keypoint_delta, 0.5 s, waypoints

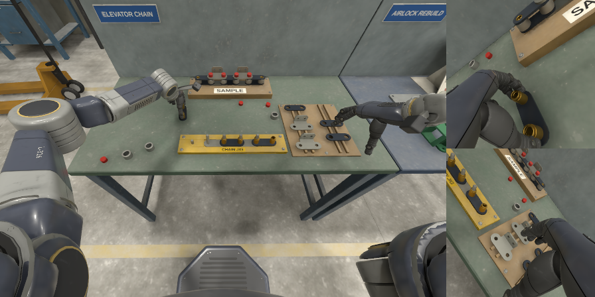R 368 393 324, 0 100 0, -43 0 90, 96, tips 15 -12 123, 21 106 124, 4 106 125, -13 107 122, -28 104 102. L -186 542 603, 0 100 0, 12 0 -99, 73, tips 16 -3 125, 26 -91 126, 4 -90 125, -10 -41 61, -21 -40 54. Base. Head 0 54. Camera 1435, 0 81 58, 100 0 0

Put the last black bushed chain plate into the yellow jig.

R501500499499500501499500501 L518446469517500520481499481t501472498i496515499m503514498r500499496l500499497 B500500500
